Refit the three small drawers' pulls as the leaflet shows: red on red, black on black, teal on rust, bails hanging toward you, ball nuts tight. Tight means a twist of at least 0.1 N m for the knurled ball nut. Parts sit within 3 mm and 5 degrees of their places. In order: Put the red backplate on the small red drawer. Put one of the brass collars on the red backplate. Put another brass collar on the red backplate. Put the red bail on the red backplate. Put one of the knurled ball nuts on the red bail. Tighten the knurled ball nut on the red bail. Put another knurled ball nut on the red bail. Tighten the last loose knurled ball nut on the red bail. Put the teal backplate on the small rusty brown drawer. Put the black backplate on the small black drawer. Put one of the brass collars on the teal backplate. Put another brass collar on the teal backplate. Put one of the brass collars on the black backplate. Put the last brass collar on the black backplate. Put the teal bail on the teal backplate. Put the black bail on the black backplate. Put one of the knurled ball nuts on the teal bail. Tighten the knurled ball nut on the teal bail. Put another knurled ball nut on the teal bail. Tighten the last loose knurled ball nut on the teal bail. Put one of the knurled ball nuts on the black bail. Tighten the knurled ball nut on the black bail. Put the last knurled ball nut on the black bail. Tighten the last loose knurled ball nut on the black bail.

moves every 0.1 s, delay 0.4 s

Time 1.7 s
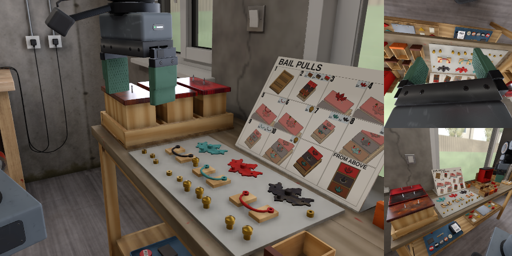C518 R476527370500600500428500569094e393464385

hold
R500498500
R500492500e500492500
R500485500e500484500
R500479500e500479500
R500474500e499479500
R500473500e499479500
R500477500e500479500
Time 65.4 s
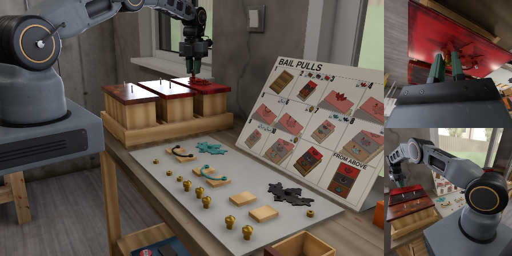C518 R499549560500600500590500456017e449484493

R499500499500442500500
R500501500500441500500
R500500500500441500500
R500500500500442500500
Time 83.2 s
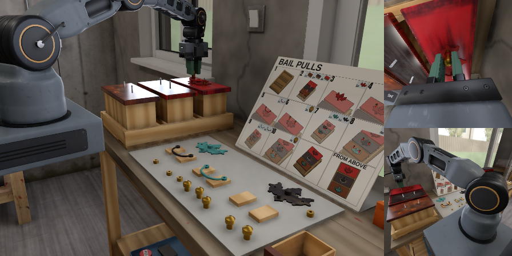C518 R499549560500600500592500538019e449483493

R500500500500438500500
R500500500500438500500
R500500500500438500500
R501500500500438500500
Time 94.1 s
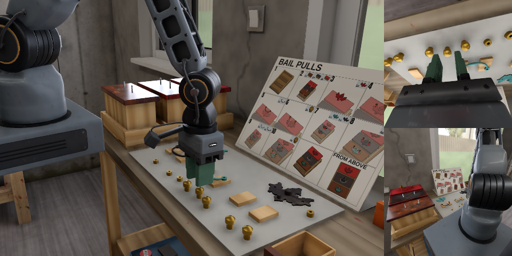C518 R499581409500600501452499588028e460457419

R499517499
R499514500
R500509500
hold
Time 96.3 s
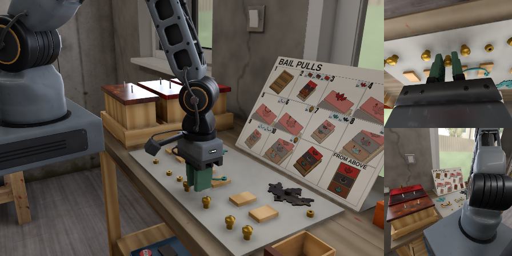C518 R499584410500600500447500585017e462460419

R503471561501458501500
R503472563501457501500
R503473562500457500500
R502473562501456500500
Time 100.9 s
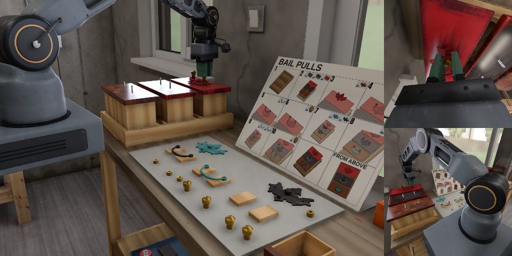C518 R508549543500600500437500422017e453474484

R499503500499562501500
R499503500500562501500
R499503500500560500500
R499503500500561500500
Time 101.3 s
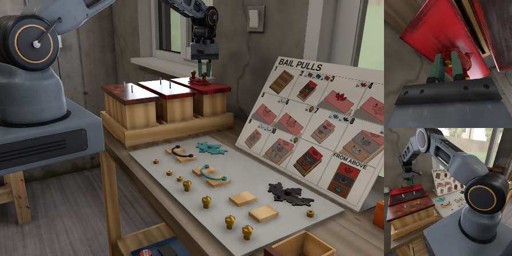C518 R508549543500600501400500508017e452473484

R499503500500561501500
R499503499500561501500
R499503499500561501500
R500503499500561500500
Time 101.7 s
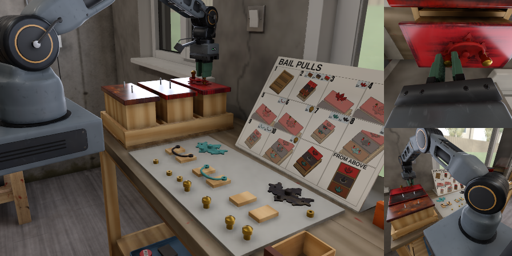C518 R508549543500600500435500576017e452473484

R500503499500561500500
R500503499500561501500
R500503499500561501500
R500503499500561500500
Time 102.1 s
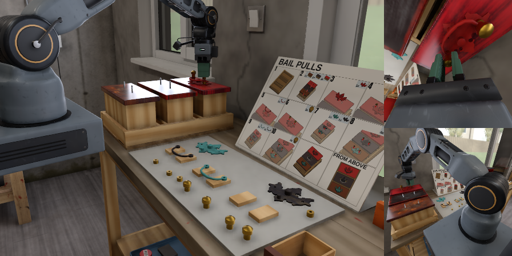C518 R508549543500600500527500596017e452473484

R500503499500562500500
R500501499500561501500
R500499499500558501500
R500499499499537500500
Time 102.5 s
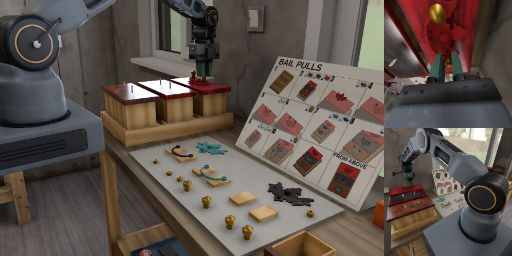C518 R508549543500600500591500541017e453474484

R499499499499514500500
hold
R500499499
R500499499500500500514
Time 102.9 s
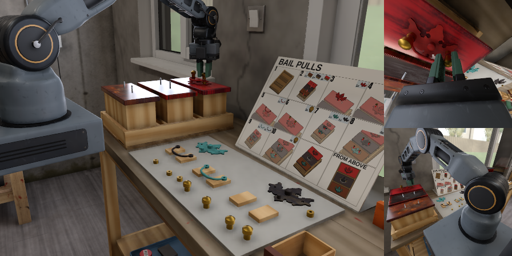C518 R508549543500600501594500466017e453474484

R500499499500500500512
R500500499500496500500
R500500499500476500500
R500500499500455500500
R500500500500444500500
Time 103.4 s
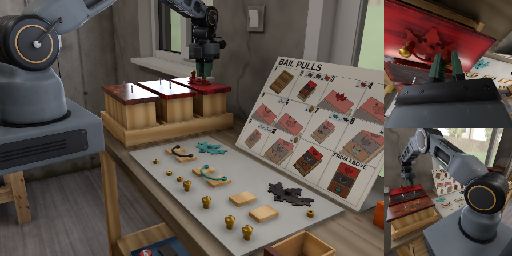C518 R508549543500600500584500446017e452474484

R500500500500443500500
R500500500500442500500
R500500500500441500500
R500500501500441500500
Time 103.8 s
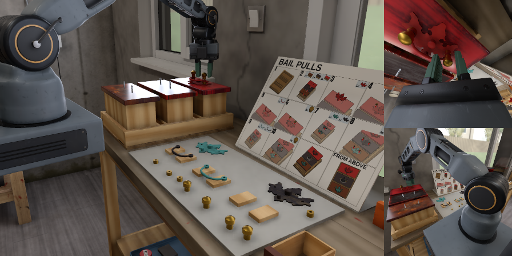C518 R508549543500600500599500486029e452473484

R500500501500441500500
R500500500500442500500
R500500499499441500500
R500500499499442500500
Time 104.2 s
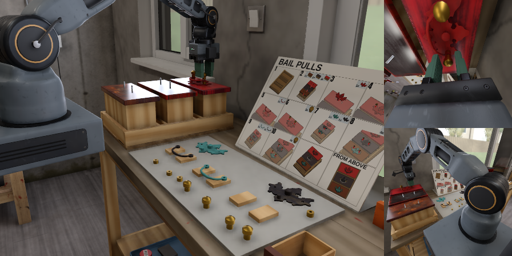C518 R508549543500600500576500565029e452473484

R499500500500442500500
R500500500500441500500
R500500500500442500500
R500500500500442500500
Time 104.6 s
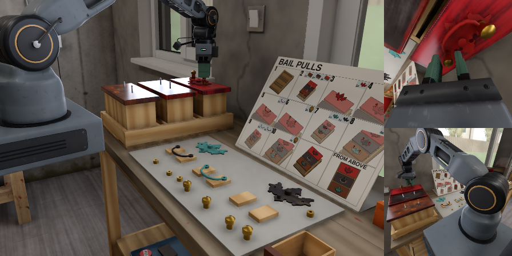C518 R508549543500600500502500600029e453473484

R500500500500442500500
R500500500500442500500
R500500500500441500500
R500500500500442500500
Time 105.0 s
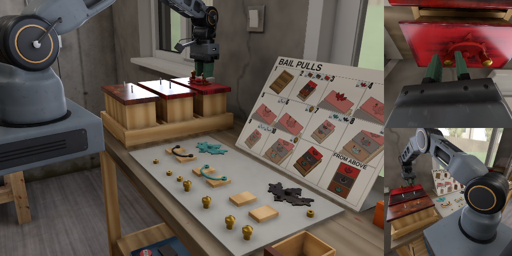C518 R508549543500600500426500568029e452473484

R501499500500442500500
R501500500500441500500
R500500500500441500500
R500500500500442499500
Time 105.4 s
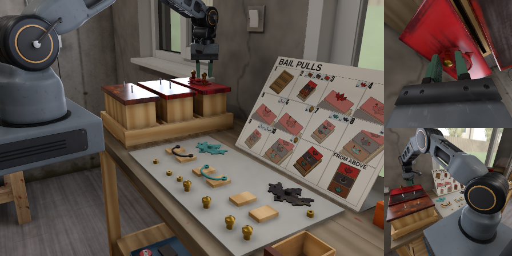C518 R508549543500600500400500490029e453473484

R500500500500442499500
R500500500500442500500
R500500500500442500471
R500500500500442500500
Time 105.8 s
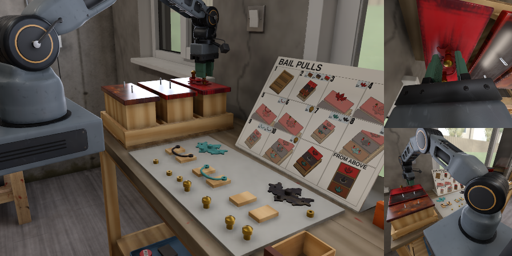C518 R508549543500600500442500419029e453474484

R499500500500445500500
R499500500500465500500
R500500500500487500500
hold
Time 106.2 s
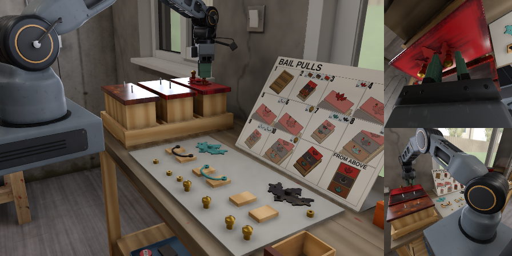C518 R508549543500600500521500402029e453474484

hold
R500500500500500500500
hold
hold
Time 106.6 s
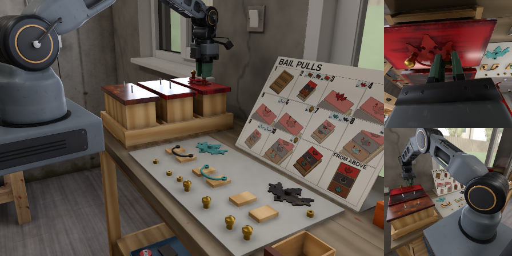C518 R508549543500600500559500419018e453474484

R500500500500525500500
R500499500500550500500
R500499500500561500500
R500499500500561500500
R500499500500562500500
R500500500500562500500
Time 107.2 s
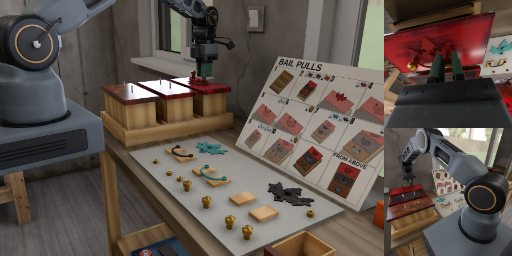C518 R508549543500600500549500413017e453474484

R500500500500562500500
R500500500500562500500
R500500500500563500500
R500500500500563500500
